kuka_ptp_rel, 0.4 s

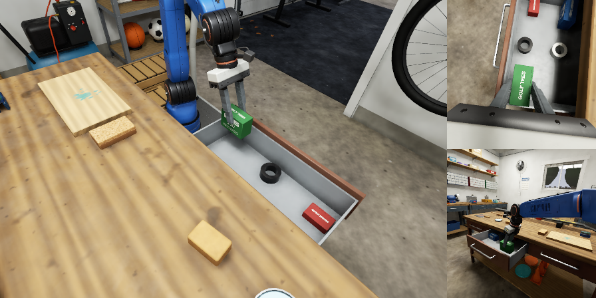R joints 17 -5 108 7 58 -20, 820 -210 151, 33 0 -94, 1 -100 0, 48. Camera 1265 -701 691, -49 48 -73, 67 74 4

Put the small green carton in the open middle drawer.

PTP_REL {A1 -0.09, A2 0.24, A3 6.94, A4 0.84, A5 -7.48, A6 -1.15}
GRIP(38.7)
